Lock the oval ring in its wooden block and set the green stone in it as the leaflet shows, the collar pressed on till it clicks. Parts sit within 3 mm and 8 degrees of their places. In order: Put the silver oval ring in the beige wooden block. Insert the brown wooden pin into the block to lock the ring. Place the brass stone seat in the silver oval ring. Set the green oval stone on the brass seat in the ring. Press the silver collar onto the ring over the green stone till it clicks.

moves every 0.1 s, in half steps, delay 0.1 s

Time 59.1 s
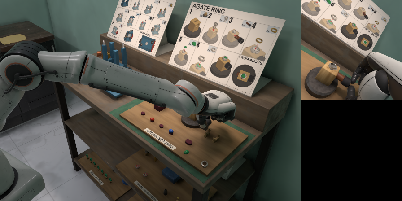C534 R557646434522595521572470562000t524552655i526581657m509561605r486557594l470556584e423570393

R492502511t500501500i499500500m500500501r499500500l500500501
R492504511i499504502m500500502r500500501
R493504512
R492502511
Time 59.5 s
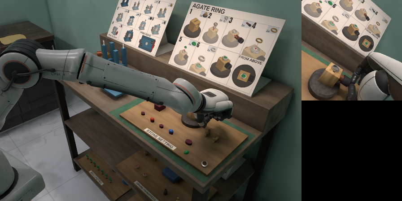C534 R555646435522595521572470562000t525555654i526578656m509561605r486557593l470556584e422569393

R492502511
R492502511
R493502510
R495502509
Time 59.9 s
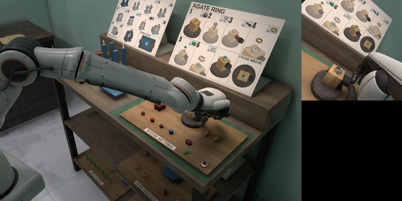C534 R554646437522595521572469562000t524554655i526580657m509562606r486557594l470556585e420568394

R494502507
R494502507
hold
hold
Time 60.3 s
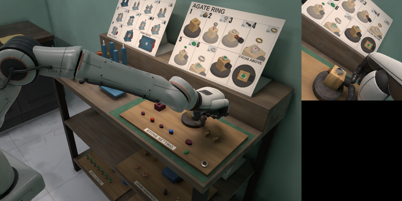C534 R553646438522595521572469562000t524554655i526580657m509562606r486557594l470556585e420567394

R505494497t501499500
R513484490
R510474489
R506474495
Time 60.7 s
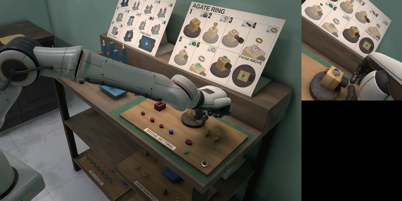C534 R555643436522595521572470562000t524553654i526580657m509562606r486557594l470556585e420568394

R503482501
hold
hold
R496494506497508499500t500497500i500503500
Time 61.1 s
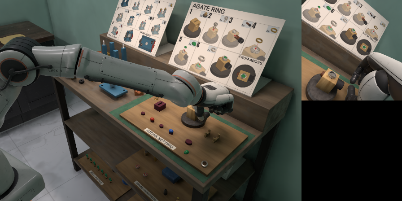C534 R555640436522595521572470562000t524553654i526580657m509562606r486557594l470556585e420568393

R492484511497516499500t500492500i499508500
R482476519496526500500t500491500i499509500
R478478524496532500500
R472480531498532496500
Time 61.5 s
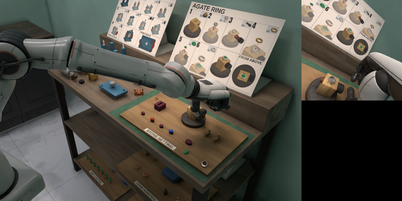C534 R552636439525596515582471549009t524544654i525589657m509562606r486557594l470556585e412562396

R471488531500530496500
R471492531503528496500
R471496529507522497500
R472498526509518496500
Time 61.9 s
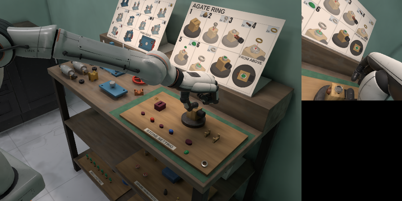C534 R547633444530595513589467532011t524543654i525589657m509562606r486557594l470556585e405558399

R472500526510518498500
R469500532512518503500
R466502536517516508500
R464504537518516509500
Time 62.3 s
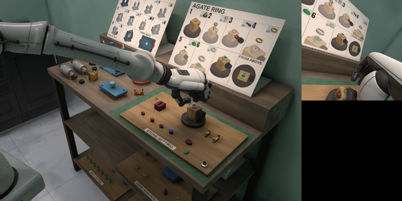C534 R541633449532593518592465517011t524543654i525589657m509562606r486557594l470556585e398555400

R470506534512518512500
R471506533509520515500
R471506533508522516500
R469506537507526514500
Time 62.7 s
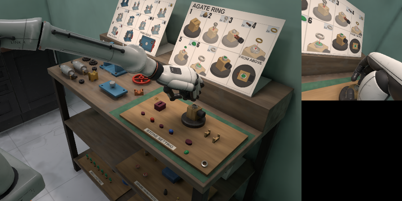C534 R534634456526593524596473500011t524543654i525589657m509562606r486557594l470556585e394554401

R465508538504532514500
R462510542504536514500
R460514543503536512500
R459516544501538511500
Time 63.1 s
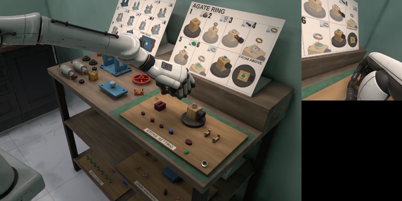C534 R525635465523595523595484472011t524543654i525589657m509562606r486557594l470556585e392554406

R458518546501538511500
R457520549499536512500
R457524549498536514500
R460526547496534515500
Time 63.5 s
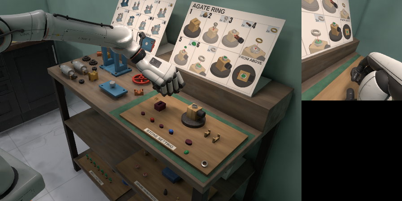C534 R517638473522596518586490450011t524543654i525589657m509562606r486557594l470556585e393556412

R462530546493534519500
R463532544490532522500
R467534542489530523500
R473536537488526521500
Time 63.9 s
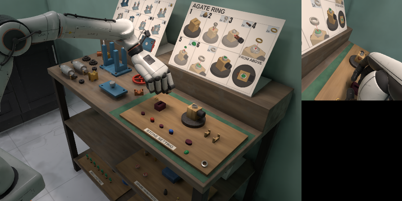C534 R509643481513599509571497430011t524543654i525589657m509562606r486557594l470556585e399562424

R480534529489520518500
R485528520490514516500
R493520512493508512500
R496514506
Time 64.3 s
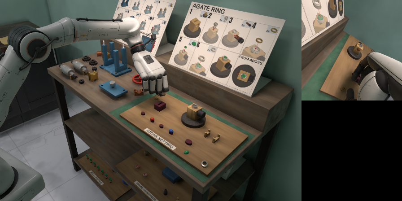C534 R505648486503600501560499420011t524543654i525589657m509562606r486557594l470556585e407573435

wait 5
R499504503
hold
hold
R499504503
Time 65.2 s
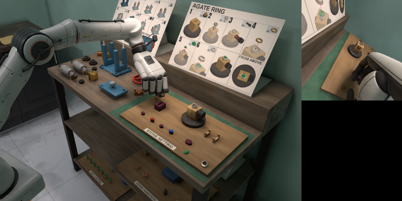C534 R505649486500600500560500420011t524543654i525589657m509562606r486557594l470556585e409575437

R500506504
R503510505
R503512505
R503512505
R503510505
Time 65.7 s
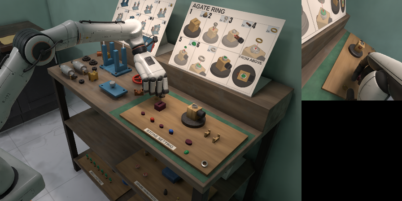C534 R505651486500600500560500420011t524543654i525589657m509562606r486557594l470556585e409576437

R502512504
R502512504
R502514504
R500514504500502500500
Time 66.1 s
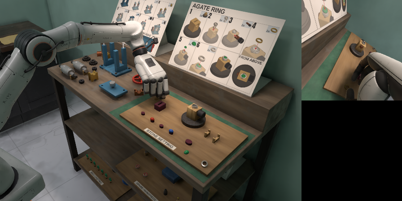C534 R506653487500600500560500420011t524543654i525589657m509562606r486557594l470556585e410577438

R499514503
R499512503
R501512502
R499512503
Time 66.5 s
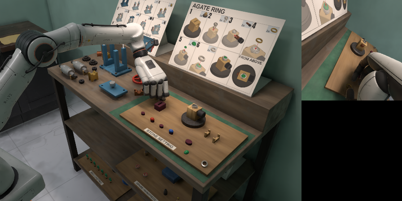C534 R506655487500600500560500420011t524543654i525589657m509562606r486557594l470556585e410578438

R499510503
R499508503
R499508503
R499508503
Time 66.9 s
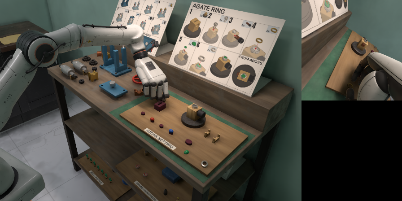C534 R506657487500600500560500420011t524543654i525589657m509562606r486557594l470556585e410578439

R499508503
R499510503
R499502503
hold
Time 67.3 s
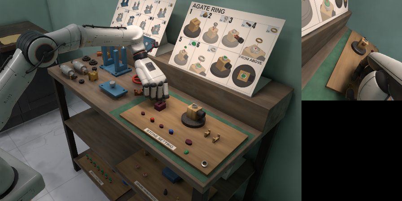C534 R506657487501600500559500420011t524543654i525589656m509562605r486557594l470556585e410578439

Ri499501500
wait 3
Rt500504500i500496500
Rt500505500i501495500
hold
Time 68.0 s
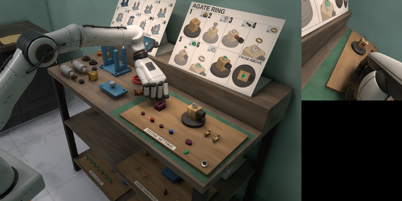C534 R506657487500600500560500420010t524544654i525589656m509562605r486557594l470556585e410578439

Rt500503500i501495500
Rt500502500i500495500
Rt500502500i500495500
Rt500503500i500495500
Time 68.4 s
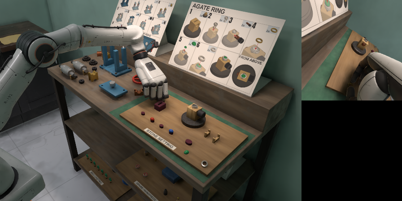C534 R506657487500600500560500420002t524549655i526583657m509562605r486557594l470556585e410578439

Rt500504500i501495500
Rt500504500i501495500
Rt500500499i500499499
Rt500502498i500497498m500500498r500500498l501500498
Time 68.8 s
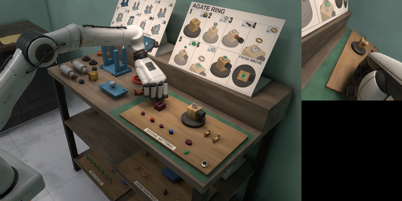C534 R506657487500600500560500420000t524551655i526580658m509562605r486557594l470556585e410578439

R499506503t501503497i501496497m500499495r500500496l501500496
Rt501504498r500500496
R499506503m500500495r500500496l501501496
Rm500500495r500500496l501501496
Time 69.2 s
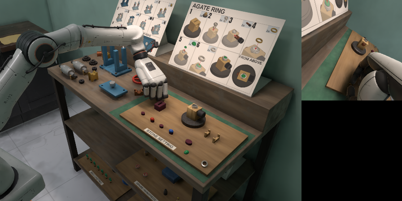C534 R506657487500600500560500420000t525550654i526579657m509561601r486557590l470556582e410578439

Rr500500496
Rm500500496r500501496l500500497
Rm500501496r500501496l500501497
hold
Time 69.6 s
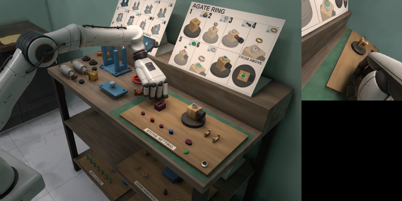C534 R506657487500600500560500420000t525550654i527579657m509561596r486557586l470557578e410578439

Rm500501497r499501498l500501498
hold
R499500503m500501499r499502499l500501499
R499490503500498500500
R501478502503496496500
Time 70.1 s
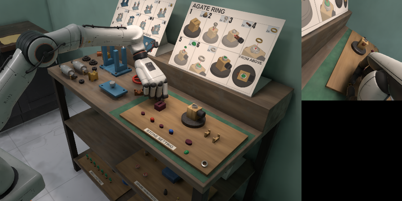C534 R506657487500600500560500420000t525550654i527579657m509563592r486558583l469558575e410578439

R501470497505490491500
R503464492509482487500
R507458488512476483500
R513456481511470482500
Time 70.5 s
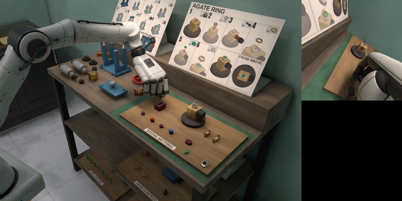C534 R507650486507600506567499426000t525550654i527579657m509563592r486559582l469559574e403568431

R516460477509468481500
R519464475507466481500
R522470472505466482500
R525474468504464485500
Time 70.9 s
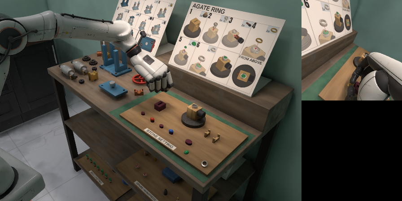C534 R511642482517598514581494442000t525550654i527579657m509563592r486559582l469559574e397560421

R529476467500464487500
R529478469499464487500
R531480468496464486500
R530484466495464489500
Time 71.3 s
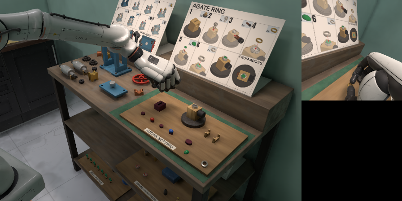C534 R517636475522596519593486466000t525550654i527579657m509563592r486559582l469559574e391554411

R531486468495464489500
R533488467492464488500
R532490465490464487500
R534492464488466488500
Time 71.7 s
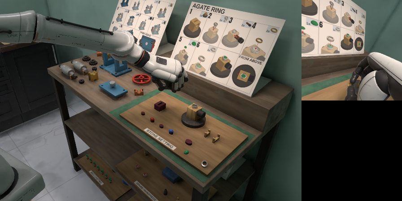C534 R524632468524595521597477493000t525550654i527579657m509563592r486559582l469559574e390552405

R535492466486470489500
R536494468482474491500
R533498471480478496500
R528500476481482502500
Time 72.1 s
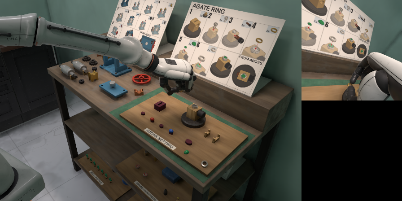C534 R531630460527595516594470518000t525550654i527579657m509563592r486559582l469559574e392553402

R527500478482482504500
R527502477484478508500
R527506478488474512500
R529506478489472514500
